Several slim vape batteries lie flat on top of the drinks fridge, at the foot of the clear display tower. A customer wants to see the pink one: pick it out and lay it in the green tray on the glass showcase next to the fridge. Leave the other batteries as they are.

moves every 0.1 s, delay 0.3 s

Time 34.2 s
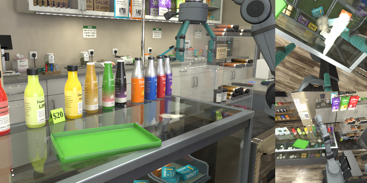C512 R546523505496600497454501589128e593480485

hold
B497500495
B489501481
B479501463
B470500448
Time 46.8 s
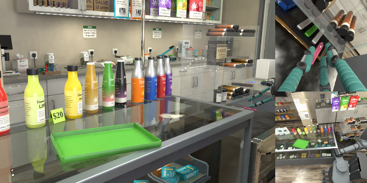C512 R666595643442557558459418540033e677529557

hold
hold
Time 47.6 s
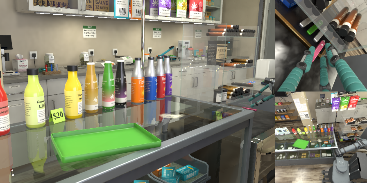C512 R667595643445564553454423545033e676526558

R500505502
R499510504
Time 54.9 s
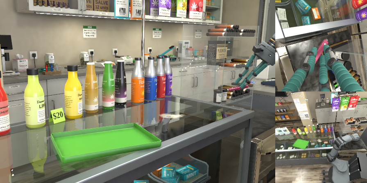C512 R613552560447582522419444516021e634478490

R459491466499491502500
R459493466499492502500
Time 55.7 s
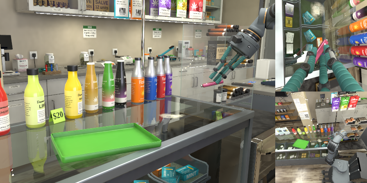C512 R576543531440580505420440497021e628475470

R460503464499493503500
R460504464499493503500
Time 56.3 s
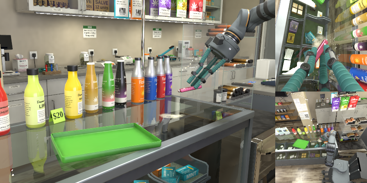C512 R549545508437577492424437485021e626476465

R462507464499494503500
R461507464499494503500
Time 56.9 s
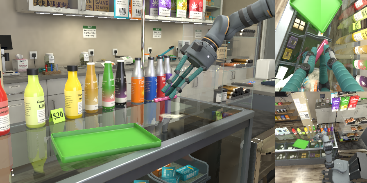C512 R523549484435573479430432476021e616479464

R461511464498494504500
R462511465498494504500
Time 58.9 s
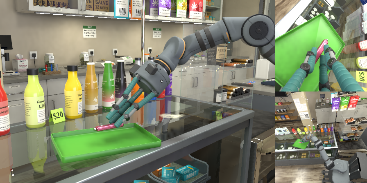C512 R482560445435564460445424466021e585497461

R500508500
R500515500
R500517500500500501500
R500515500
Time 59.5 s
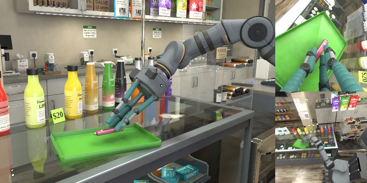C512 R482565445435564460445423466021e584498461

R500505500
hold
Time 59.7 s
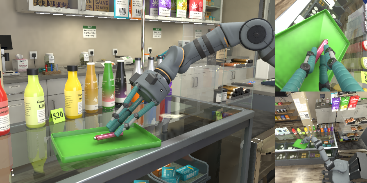C512 R482568445435564460446423466021e584500461

hold
hold
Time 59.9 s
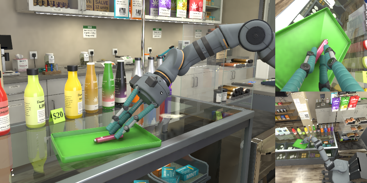C512 R482569445435564460446423466021e583501461

R500501500500500500514
R500501500500500500513
hold
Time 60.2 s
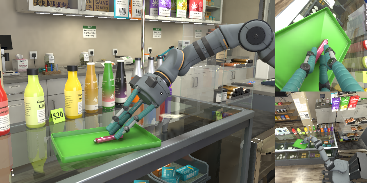C512 R482569445434564460446423466021e583501461

R500499500
hold
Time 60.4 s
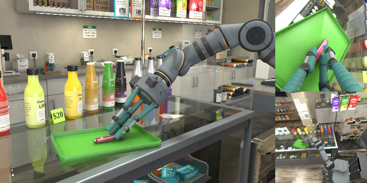C512 R482569445434564460446423466022e583501461

hold
R501497501500500500540
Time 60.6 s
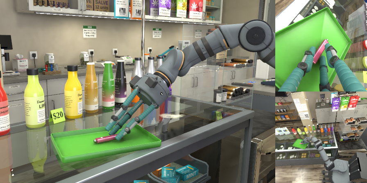C512 R482569445434564460446423466033e583501461

R504488502500500500540
R508477505500500500540
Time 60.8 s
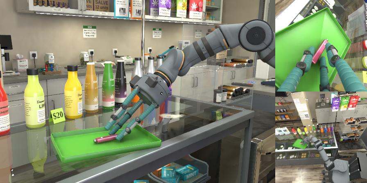C512 R482569445434564460446423466034e583501461

R513470508500500499539
R516466511
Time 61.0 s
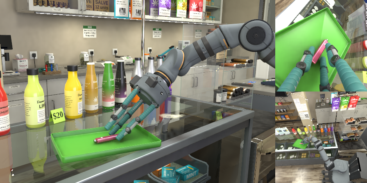C512 R482569445434564460446423466035e584500461

R519464513
R519466512
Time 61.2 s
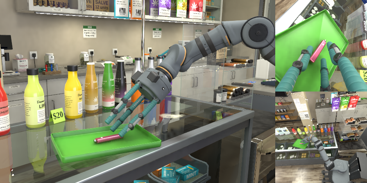C512 R484564446434564460446423466049e586498461

R516473511
R511483508
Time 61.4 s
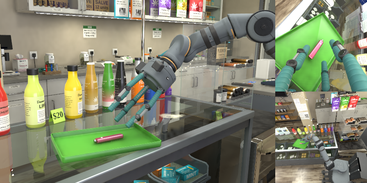C512 R487557448434564460445423466066e590493462

R505493504
hold
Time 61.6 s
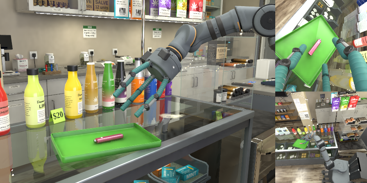C512 R491549451434564460445423466080e595489462

hold
hold
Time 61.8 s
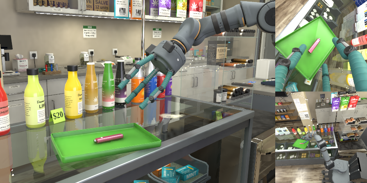C512 R494545453435564460445423466080e597487463

R500499500
hold
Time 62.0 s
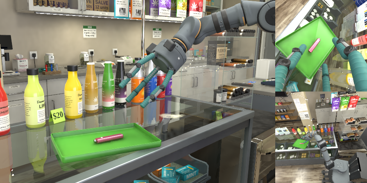C512 R495545453435564460445423466080e598487463

hold
hold
hold
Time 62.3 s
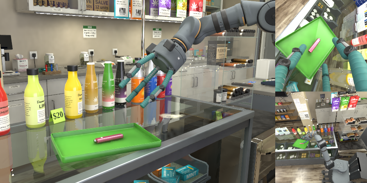C512 R495544453435564460445423466080e597487463

hold
hold
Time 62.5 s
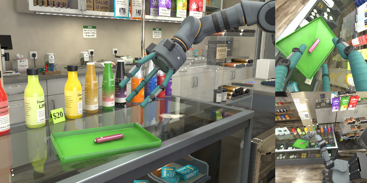C512 R495544453435564460445423466080e597487463

hold
hold
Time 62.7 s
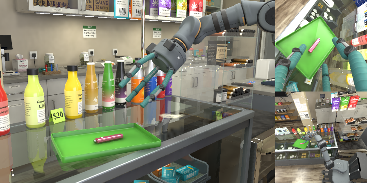C512 R494544453435564460445423466080e597487463

hold
hold
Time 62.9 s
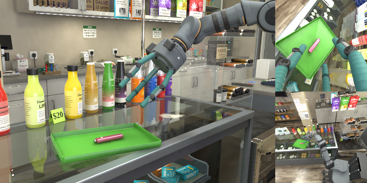C512 R494544453435564460445423466080e597487463

hold
hold
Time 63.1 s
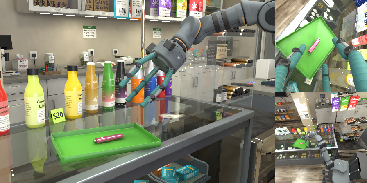C512 R494544453435564460445423466080e597487463

done
